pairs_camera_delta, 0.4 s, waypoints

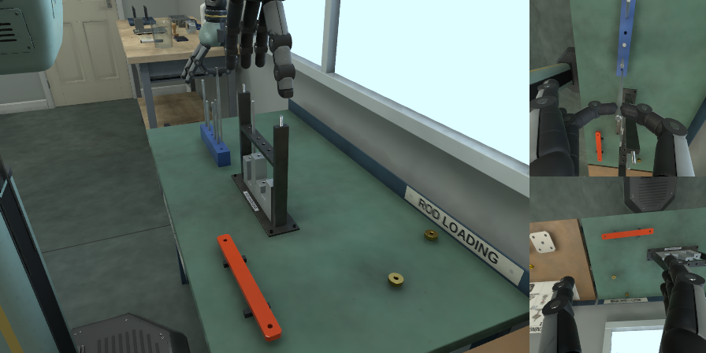R -2 -143 512, 1 87 49, -36 -46 81, 126, tips 0 -75 145, 23 74 147, 0 74 147, -23 74 147. L -137 -285 1091, -5 88 48, 93 -13 34, 2, tips 0 12 129, 23 -87 141, 0 -8 130, -23 -85 142. Base. Camera 570, -1 -87 -49

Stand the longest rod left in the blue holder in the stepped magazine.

R: position x=+0 y=+0 z=+0 thumb thumb_x=+0 thumb_y=+0 thumb_z=+0 index index_x=+0 index_y=+0 index_z=+0 middle middle_x=+0 middle_y=+0 middle_z=+0 ring ring_x=+0 ring_y=+0 ring_z=+0 | L: position x=+17 y=-19 z=-72 grip=-2 thumb thumb_x=+0 thumb_y=-16 thumb_z=-11 index index_x=+0 index_y=+2 index_z=+1 middle middle_x=+0 middle_y=+25 middle_z=-20 ring ring_x=+0 ring_y=+6 ring_z=+3 | base forward=+0 left=+0 turn_left=+0.0
